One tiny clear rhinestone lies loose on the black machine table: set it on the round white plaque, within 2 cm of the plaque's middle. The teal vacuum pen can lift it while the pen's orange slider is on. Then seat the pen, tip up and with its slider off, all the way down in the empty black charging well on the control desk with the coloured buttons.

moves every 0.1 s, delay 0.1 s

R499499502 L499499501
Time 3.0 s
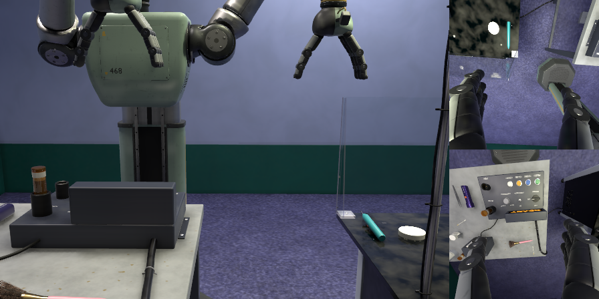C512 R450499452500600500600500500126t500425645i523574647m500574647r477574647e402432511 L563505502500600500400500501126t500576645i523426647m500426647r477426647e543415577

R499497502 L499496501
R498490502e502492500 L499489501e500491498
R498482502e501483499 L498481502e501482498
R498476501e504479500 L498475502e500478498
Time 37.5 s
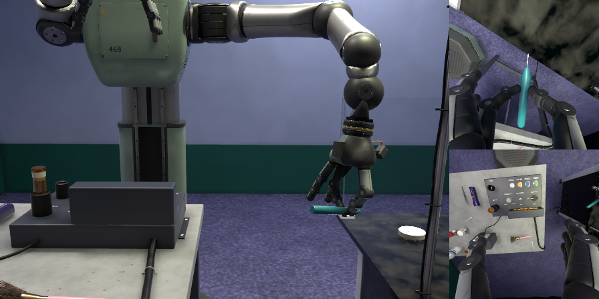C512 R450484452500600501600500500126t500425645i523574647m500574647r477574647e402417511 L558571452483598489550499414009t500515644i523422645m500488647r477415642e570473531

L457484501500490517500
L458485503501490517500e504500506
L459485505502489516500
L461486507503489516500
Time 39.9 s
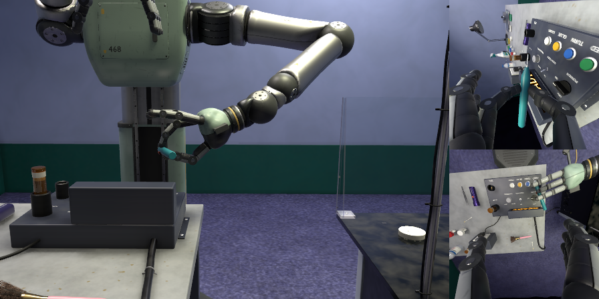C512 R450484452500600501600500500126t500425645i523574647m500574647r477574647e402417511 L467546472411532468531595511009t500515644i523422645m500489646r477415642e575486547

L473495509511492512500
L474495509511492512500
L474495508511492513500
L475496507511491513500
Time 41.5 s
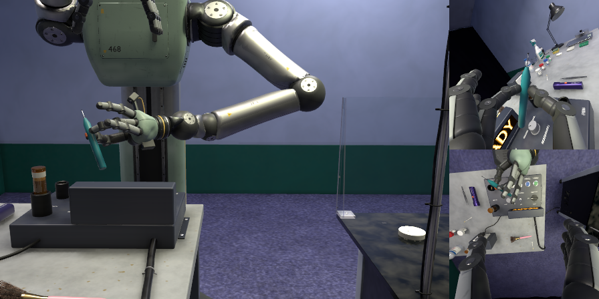C512 R450484452500600501600500500126t500425645i523574647m500574647r477574647e403417511 L426539480423498436445554564009t500515644i523422645m500489646r477415642e552525536

L479497504511493514500
L479497504511492514500
L479497503510493513500
L479496503510493513500
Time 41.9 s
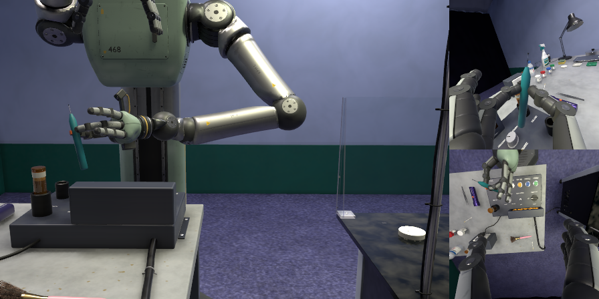C512 R450484452500600501600500500126t500425645i523574647m500574647r477574647e403417511 L418538481431494428431532564009t500515644i523422645m500489646r477415642e542535538

L481497502510493513500e466522507
L483499503509494512500e469518506
L485502503507495509500
L490507502504497506500
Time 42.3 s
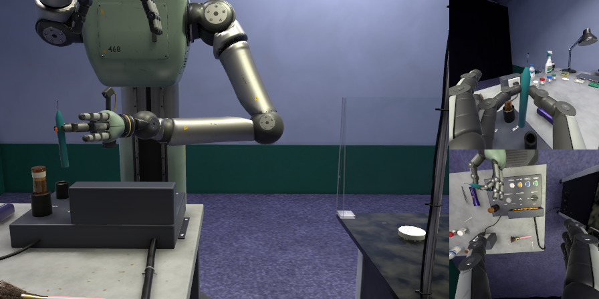C512 R450484452500600501600500500126t500425645i523574647m500574647r477574647e403417511 L410538482439492421420508560009t500515644i523422645m500489646r477415642e527545541

L494511501502498503500
L497508501
hold
L500500501500500500500
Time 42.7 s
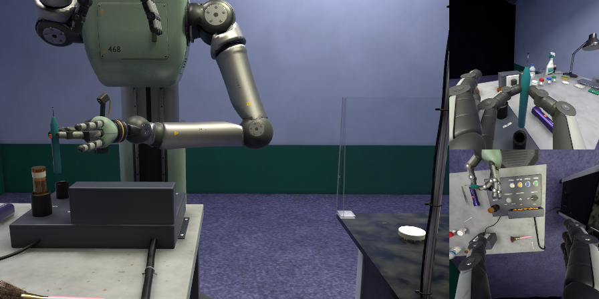C512 R450484452500600501600500500126t500425645i523574647m500574647r477574647e403417511 L407541482443492418418501557009t500515644i523422645m500489646r477415642e522548544

hold
L500500502
L502505504
L504510506
L503512505
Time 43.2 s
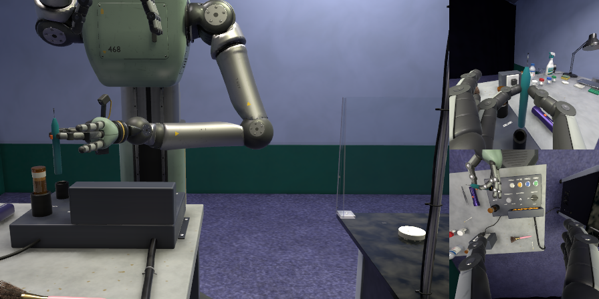C512 R450484452500600501600500500126t500425645i523574647m500574647r477574647e403417511 L408542482443492418418500557009t500515644i523422645m500489646r477415642e523548545

L501510503
L499506501
hold
hold
